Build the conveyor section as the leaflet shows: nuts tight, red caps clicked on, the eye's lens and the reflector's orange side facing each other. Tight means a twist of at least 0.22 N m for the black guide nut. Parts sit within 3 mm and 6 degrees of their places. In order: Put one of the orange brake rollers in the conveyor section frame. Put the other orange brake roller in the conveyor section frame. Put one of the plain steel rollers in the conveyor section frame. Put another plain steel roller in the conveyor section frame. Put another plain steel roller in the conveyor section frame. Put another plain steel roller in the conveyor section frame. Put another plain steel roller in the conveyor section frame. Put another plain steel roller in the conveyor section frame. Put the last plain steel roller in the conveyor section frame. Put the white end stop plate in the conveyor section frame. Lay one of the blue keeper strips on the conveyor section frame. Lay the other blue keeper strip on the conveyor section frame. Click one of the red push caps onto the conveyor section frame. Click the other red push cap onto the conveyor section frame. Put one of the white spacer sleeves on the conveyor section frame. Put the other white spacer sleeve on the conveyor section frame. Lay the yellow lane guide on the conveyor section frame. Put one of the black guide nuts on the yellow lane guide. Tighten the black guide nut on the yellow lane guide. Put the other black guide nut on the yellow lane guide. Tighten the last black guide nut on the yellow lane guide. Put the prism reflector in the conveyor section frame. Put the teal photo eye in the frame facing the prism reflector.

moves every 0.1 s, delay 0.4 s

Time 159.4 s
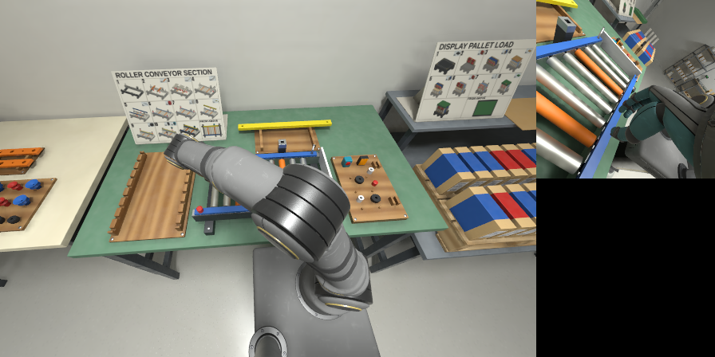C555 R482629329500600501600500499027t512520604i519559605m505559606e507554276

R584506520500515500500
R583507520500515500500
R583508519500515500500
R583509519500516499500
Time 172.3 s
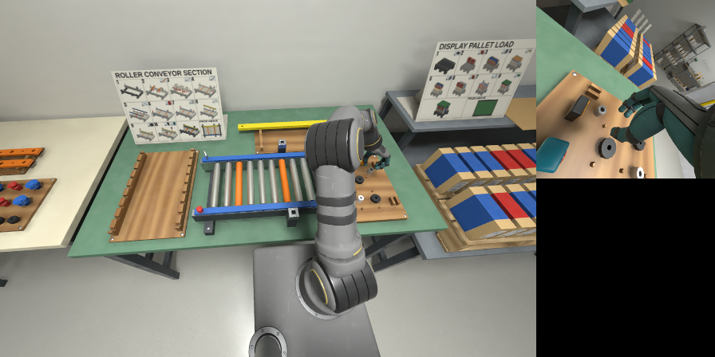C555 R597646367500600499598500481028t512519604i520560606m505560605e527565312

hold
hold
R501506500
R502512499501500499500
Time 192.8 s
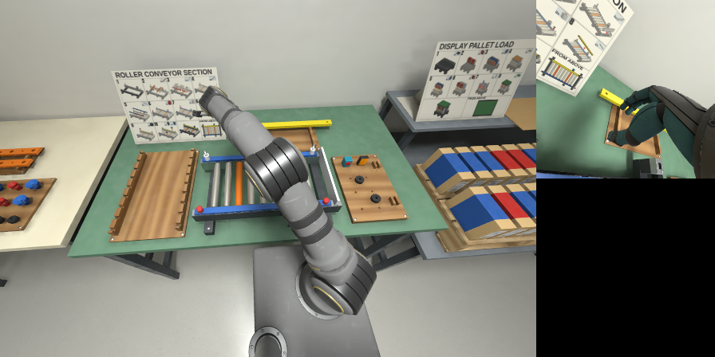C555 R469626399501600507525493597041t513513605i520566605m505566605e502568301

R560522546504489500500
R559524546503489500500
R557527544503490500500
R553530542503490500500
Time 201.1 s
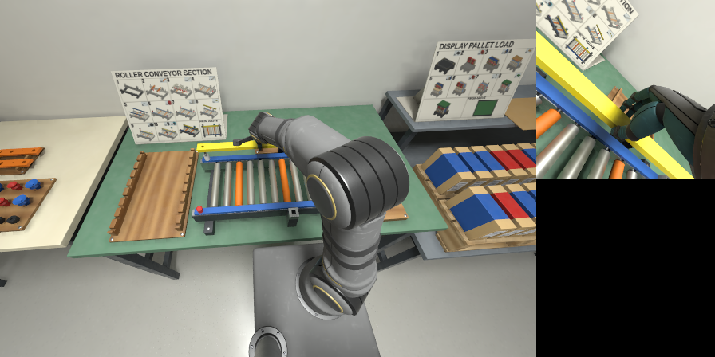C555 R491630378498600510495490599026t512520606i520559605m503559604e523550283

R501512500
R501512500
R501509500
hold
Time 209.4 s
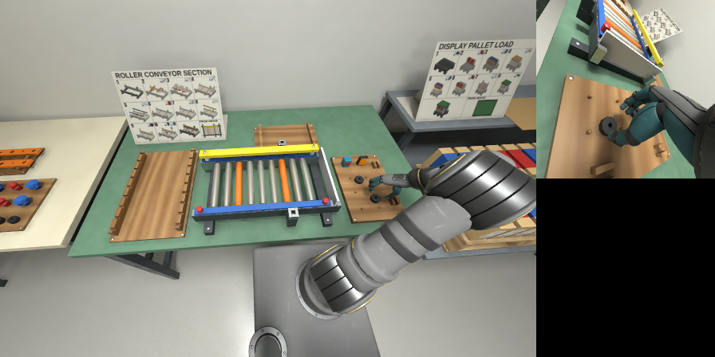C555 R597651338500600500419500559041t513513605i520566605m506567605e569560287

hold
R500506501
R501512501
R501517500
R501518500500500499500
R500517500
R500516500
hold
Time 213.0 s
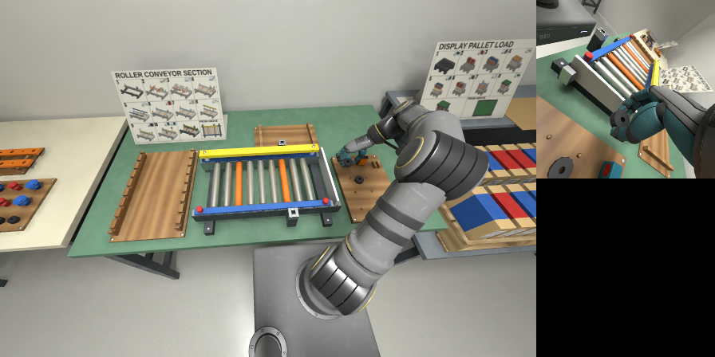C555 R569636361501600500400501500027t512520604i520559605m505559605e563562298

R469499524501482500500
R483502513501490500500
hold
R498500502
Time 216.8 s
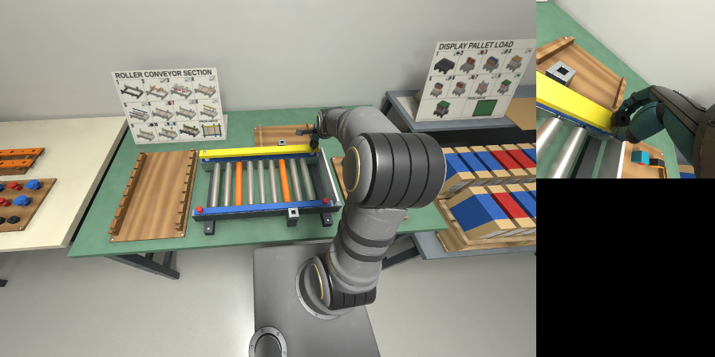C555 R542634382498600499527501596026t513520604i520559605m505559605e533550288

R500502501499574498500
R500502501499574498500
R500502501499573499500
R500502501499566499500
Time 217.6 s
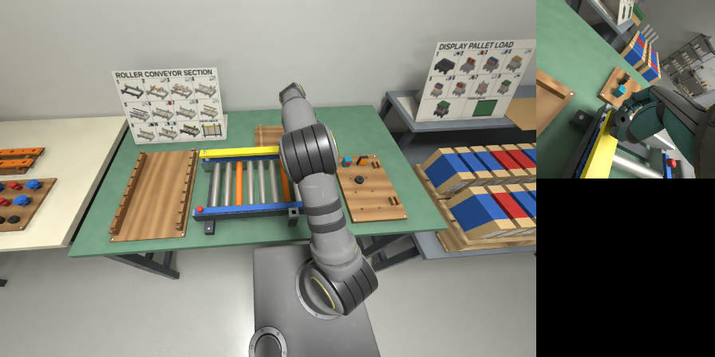C555 R542634383499600501597501477026t513519604i520558605m505559605e515567310

hold
hold
hold
R501500500500500500500
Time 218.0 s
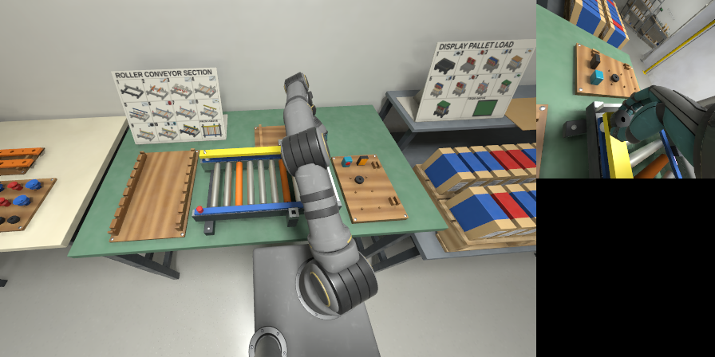C555 R542634382500600501574501432026t513520604i520558605m505559605e518578320

hold
hold
hold
R501500500500500500500
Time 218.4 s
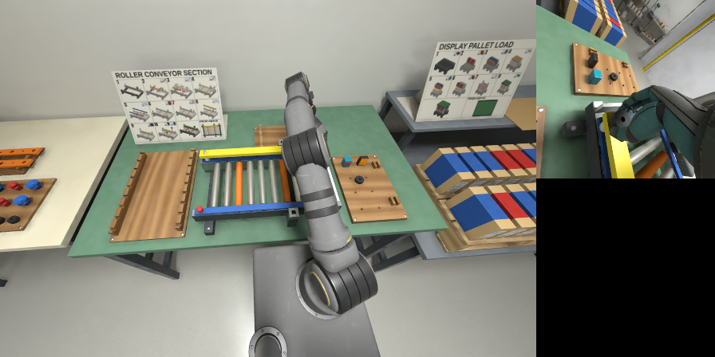C555 R542634382500600501572501431027t513519604i520558605m505559605e518579320

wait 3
Rt502512497i498494499m500495498
R501501501t501504500i499498500m500498500
R500502501498499500500t500499500i500501500m500501500
R500502501t500499500
R500502501t500499500i501502500m500502500
Rt500498500i500502500m500502500
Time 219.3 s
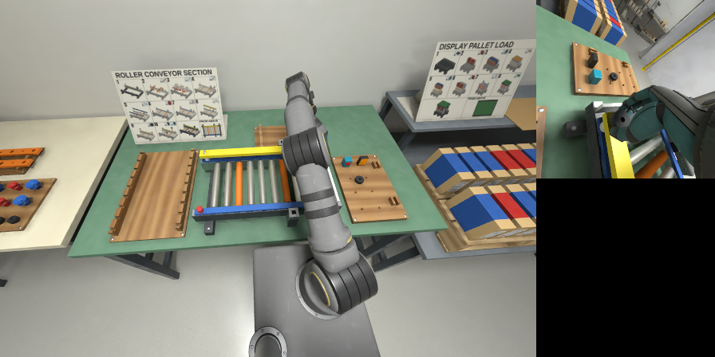C555 R542634382499600502572502431027t513519604i520558605m505559605e518578320

Rt500497500i500503500m500503500
Ri500502500
Rm500501500
hold
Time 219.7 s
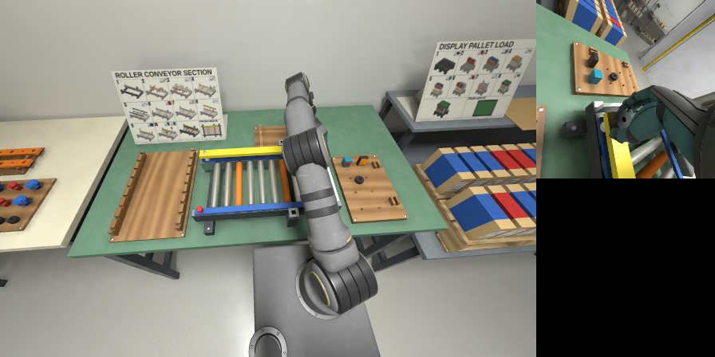C555 R542634382499600500572501431031t513517605i520560605m505561605e518579321

R500500500500498500500i500501500
R500500500500485500500
R500499500500469500500t500501500
R500499499500452500500m500501500
R500498499500441499500
R500499499501435499500
R499499499501432499500
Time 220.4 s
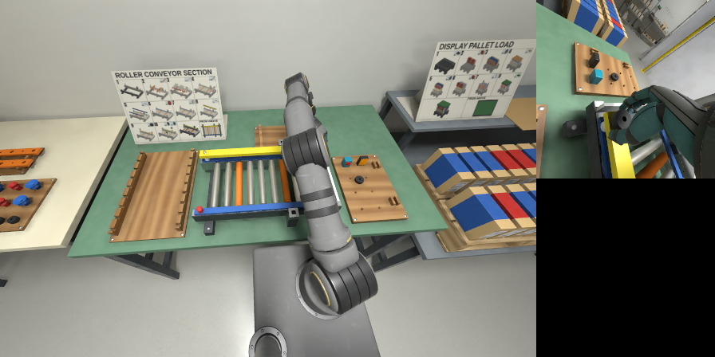C555 R542634382499600500575501434036t513514605i520563605m505563605e518578320

R499499499501431500500
R499499499500431500500
R499499499500431500500
R499499499500433500500
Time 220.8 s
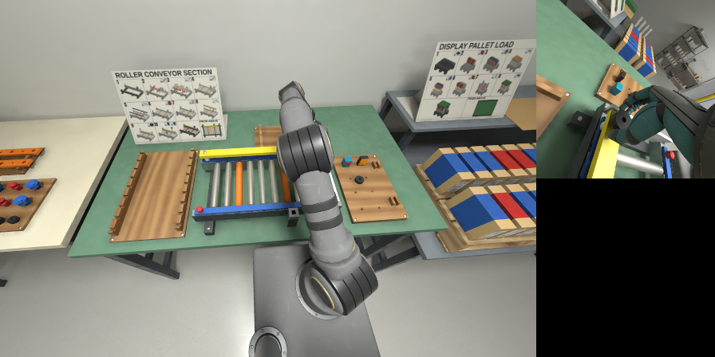C555 R542634383500600500599500488036t513515605i520564605m505564605e515566308

R500499500501439501500
R501498500501447501500
R502498501501453501500
R503498501501457500500m500499500
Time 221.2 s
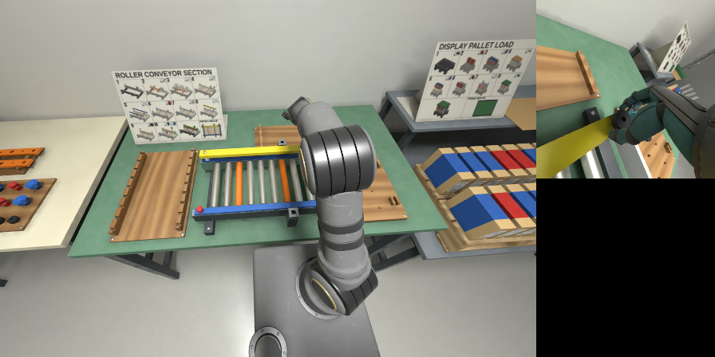C555 R542634382500600499579500562036t513515605i520564605m505564605e523554293

R503499501501457500500
R502498502501456501500
R501498502501451502500
R500498503501443502500
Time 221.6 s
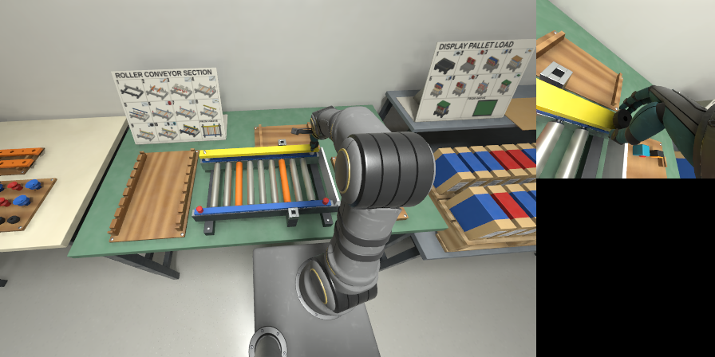C555 R541634382500600499524501597036t513515605i520564605m505564605e533550288

R500498502501437503500
R500498502501433503500
R500498502500432503500
R501498501500431502500
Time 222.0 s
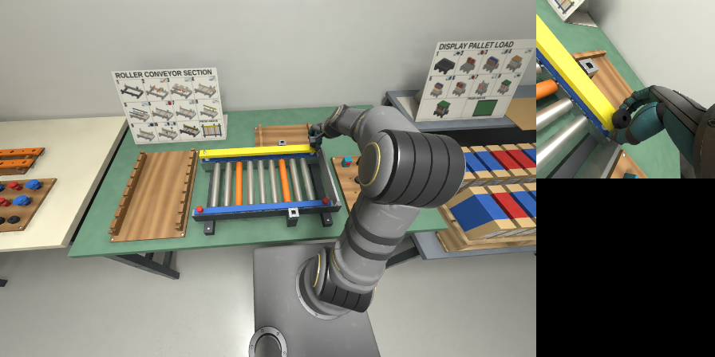C555 R542634382502600499474502597036t513515605i520564605m505564605e541551289

R501499501500431501500
R501500500499431501500
R501501500499435501500
R502501500499444500500
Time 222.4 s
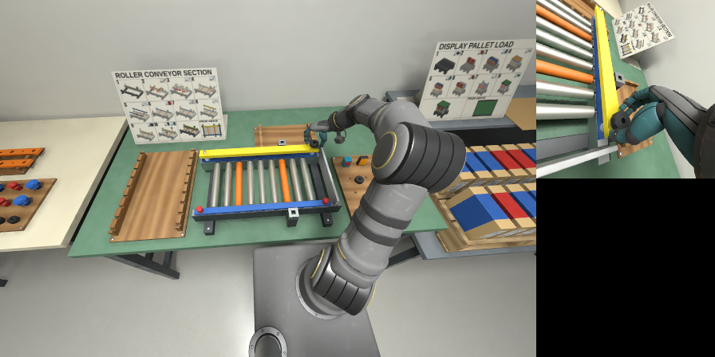C555 R541634382501600500416501554036t513515605i520564605m505563605e551558299

R502500499499457500500
R501500499499475500500
hold
R500500499499497500500
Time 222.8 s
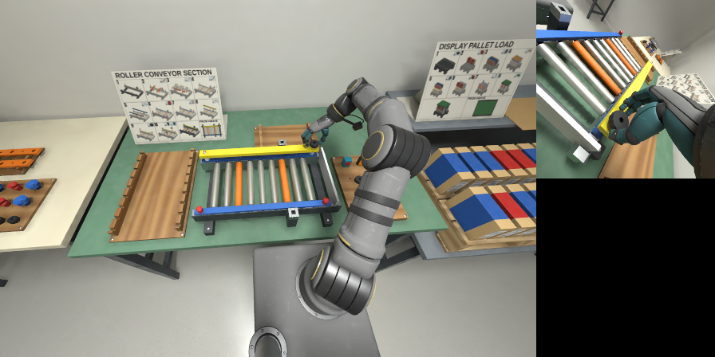C555 R541634383500600501402500479036t513515605i520564605m505563605e556573315

hold
hold
Rt500503500i500498500m500498500
Rt500506500i500495500m500495500
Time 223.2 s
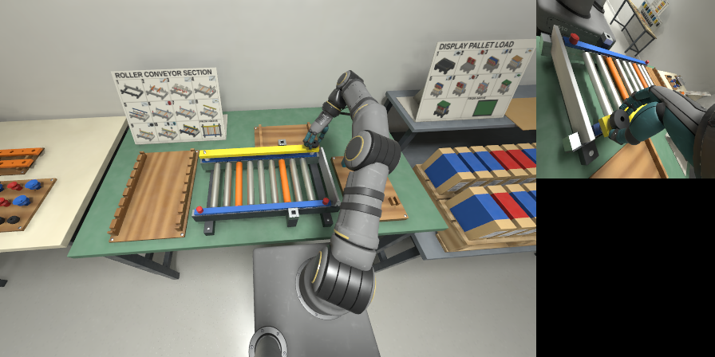C555 R542634382499600500417500444036t513515605i520564605m505563605e554582322

hold
Rt500500499i500495500m500495500
Ri499500500m500498500
Rt500507498i499498499m500498499
R501499501t501515497i499495499m500496498
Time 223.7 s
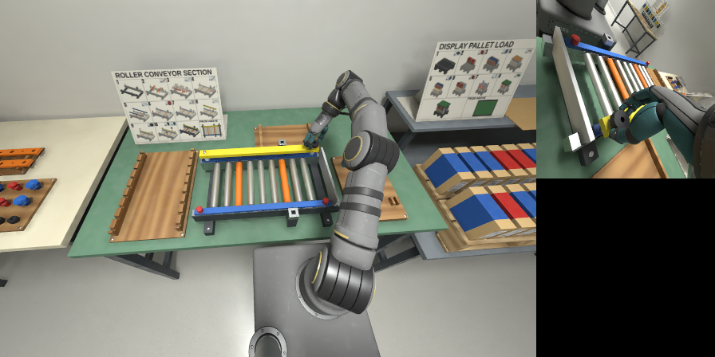C555 R542634382500600500417500444034t513516605i520563605m505563605e553583322

Rt502520496i499492499m500494498
Rt502517496i499492499m500493498
hold
R500500499500502500500
R500500499500514500500
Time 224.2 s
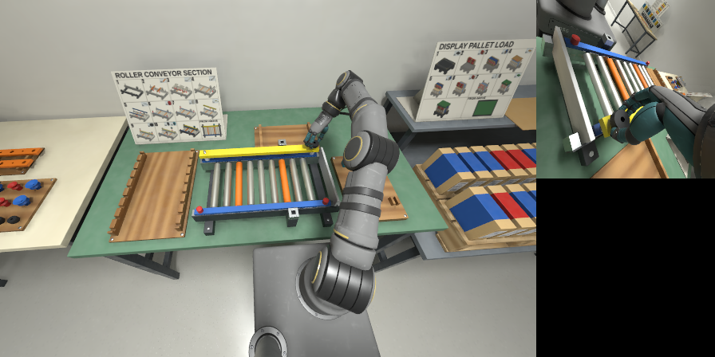C555 R542634382500600500417500444028t513519604i520560605m505559605e553583322

R500499499500529500500
R500499500500546500500
R500499500500558500500
R500499499500565500500
R500500499500568500500
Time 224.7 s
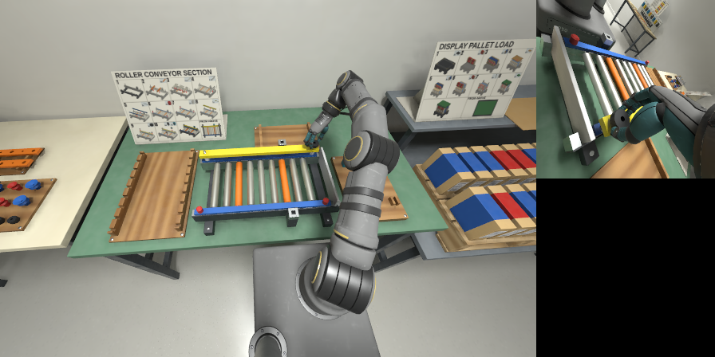C555 R542634382500600500417500445027t513520604i520560606m505559605e554582322

R500500499500569500500
R500500499500569500500
R500500499500568500500
R500500499500567500500
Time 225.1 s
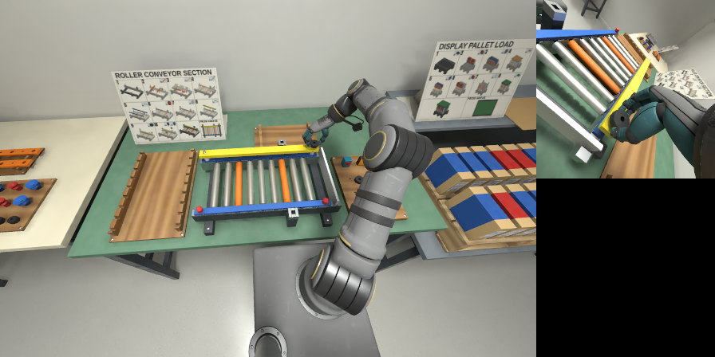C555 R541634383500600500400500502027t513519604i520559606m505558605e556568310

R500500499500562500500
R499501499500555500500
R499500500500548500500
R498500500500543500500
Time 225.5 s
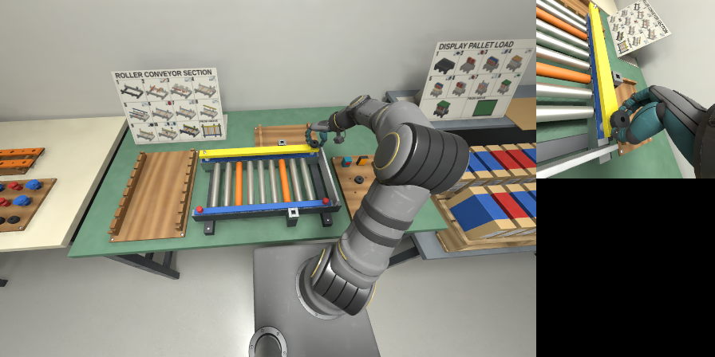C555 R542634382500600500431500573027t512519604i520559606m505558605e549555295

R498501500500541499500
R498501500499542499500
R499501500499545499500
R499501501499553498500t505514497i499491497m499491497
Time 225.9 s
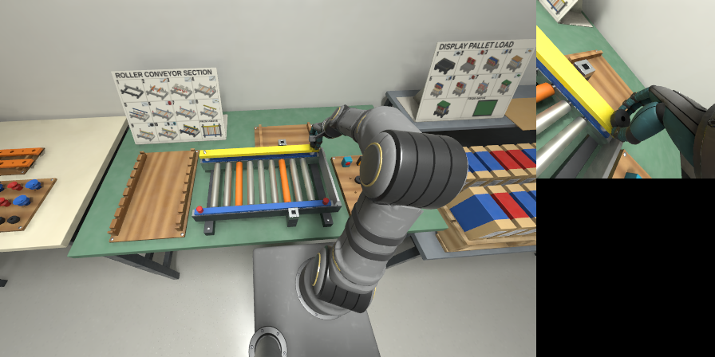C555 R542634382499600500492500600027t512520604i520560606m505559605e539550288

R500501501499561498500
R500500501499567497500
R500500501500569497500
R499500501499569498500
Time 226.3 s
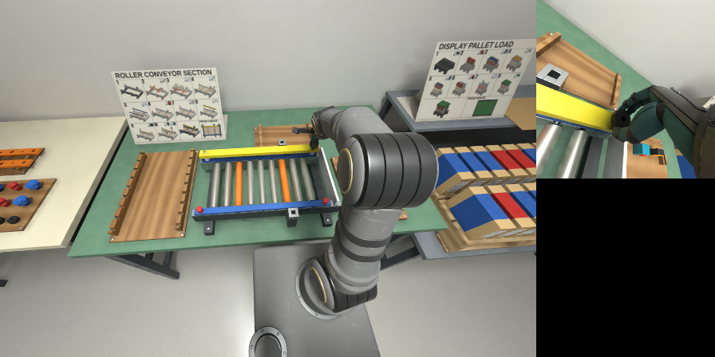C555 R541634382498600500539501592027t511521604i520560606m505560605e531550288

R499500501499569498500t501516496m500494498
R499500502499569499500
R500500501499566499500
R500500501499558499500
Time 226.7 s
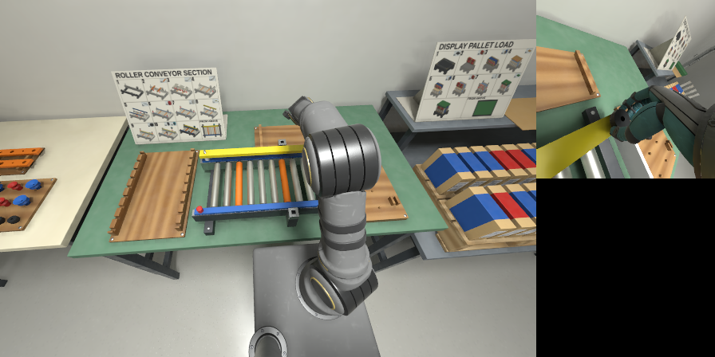C555 R542634382498600500590501543027t514520604i520559605m504558604e521556296

R500500500498546500500
R500500500498529500500
hold
R500500500
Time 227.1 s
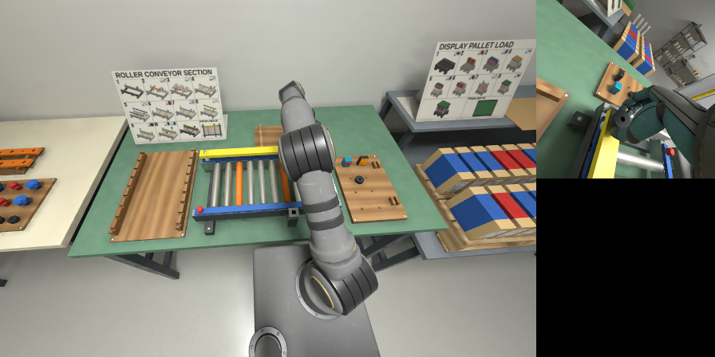C555 R542634382500600501594501467027t512520604i520559605m504559605e515569312

hold
hold
Rt502510498i499495499m500495499
Rt501502500i500499500m500499500
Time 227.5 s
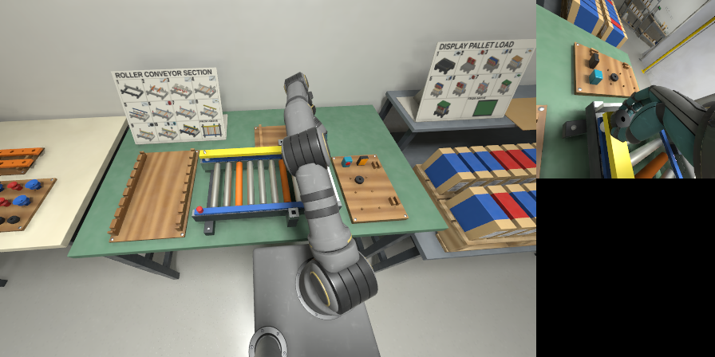C555 R542634382500600501573501432027t512520604i520559605m504559605e518579320

Rt500499500i500501500m500501500
Rt500499500i500501500m500501500
Rt500498500i500502500m500502500
Rt500498500i500502500m500502500
Rt500498500i500502500m500502500
Rt500498500
R501500500500495500500t501498500
R501500500500482500500t501499500m501501500
R500500500501466500500
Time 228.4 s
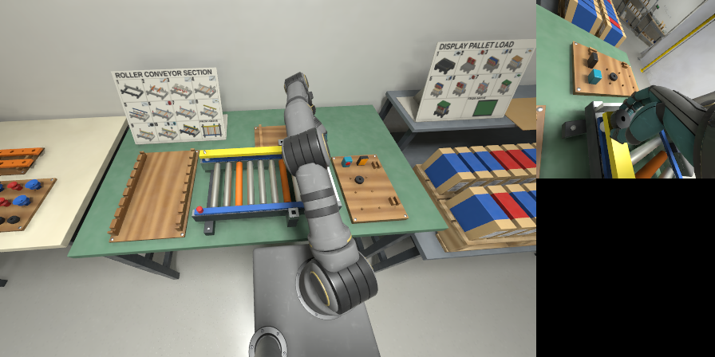C555 R542634382500600500572500431033t511517604i520563605m504562605e518579321

R500499500501450500500
R500499499501439500500
R500499499500433500500
R500499499500431500500
R500499499500431500500
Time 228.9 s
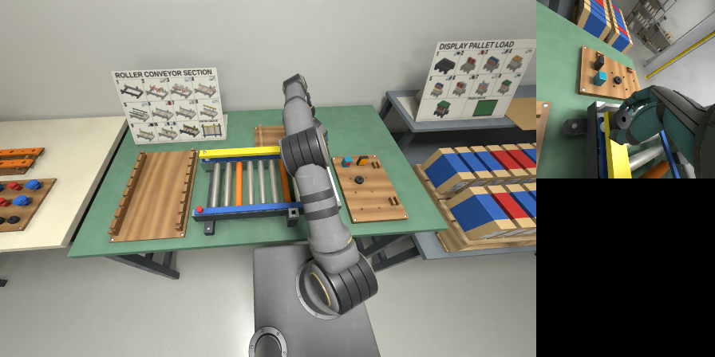C555 R542634382500600500582500443035t512515604i520563605m505563605e516576318

R499499499501431500500
R499500499501431500500
R499500499501434500500
R501499500501441500500
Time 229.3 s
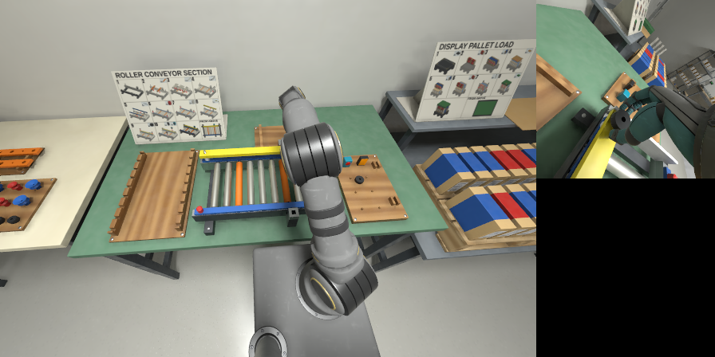C555 R542634382500600500600500502035t512515604i520563605m505563605e516561303

R501498501501448500500
R502498501501454500500
R502498501501458500500
R503499501501458501500
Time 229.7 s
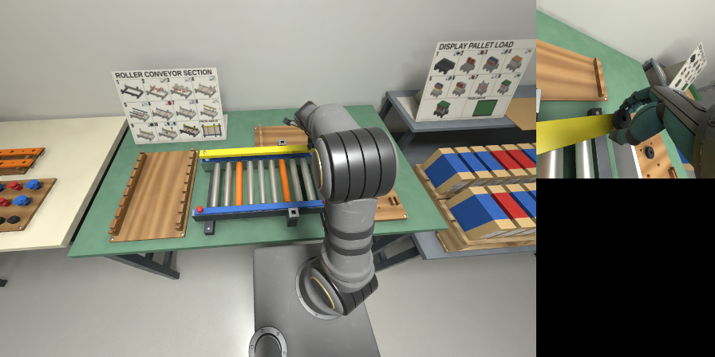C555 R541635382500600499562501579036t512515604i520563605m505563605e526552290

R501498502501456501500
R501498502500449502500
R500498502500441502500
R500498502500435502500
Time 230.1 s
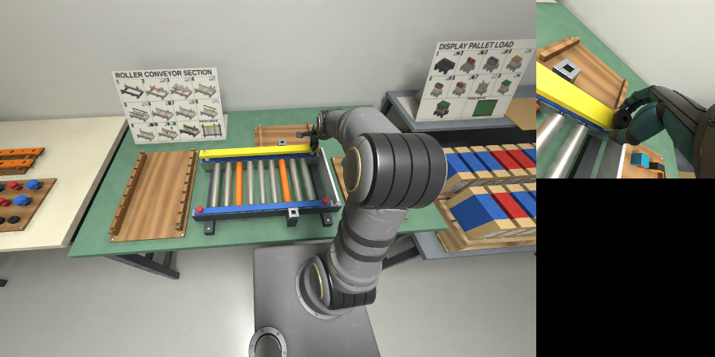C555 R541635382501600499516501599036t512515604i520563605m505564605e536550287

R500498502501432502500
R500498501500431502500
R501499501500431502500
R502500500499431502500
